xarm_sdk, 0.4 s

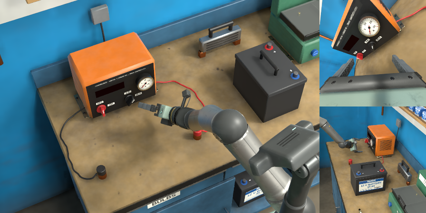R 664 219 111, 83 40 -38, 2 -71 -71, 110. Camera -480 643 1577, 60 -24 -77, -41 -91 -4
arm.set_servo_cartesian([664.2, 219.3, 111.2, -118.6, -36.6, -46.1])
arm.set_gripper_position(850)

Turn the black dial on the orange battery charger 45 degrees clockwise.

finish()
